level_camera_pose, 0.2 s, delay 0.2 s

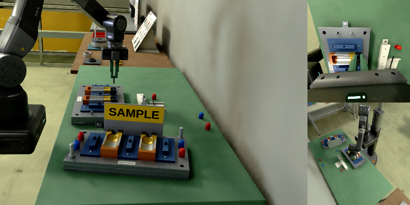R -147 439 1393, -1 100 -1, 98 1 21, 9. Base. Camera 1412, 2 37 93, 100 -6 0
R463610598499600499598501521009 B500500500

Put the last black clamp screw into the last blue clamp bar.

R453611600499600499557502582000
